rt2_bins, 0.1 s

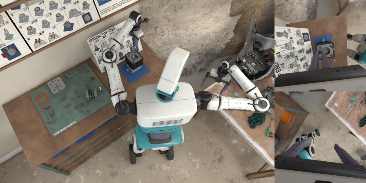R 196 -388 179, -18 10 -98, -50 -87 0, 128. L 567 119 277, 0 -1 -100, -87 -50 0, 10. Base. Camera -411 228 1465, 44 -6 -89, -10 -99 2

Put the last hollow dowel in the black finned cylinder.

0 128 128 128 128 128 128 0 128 128 127 128 128 128 254 128 128 128
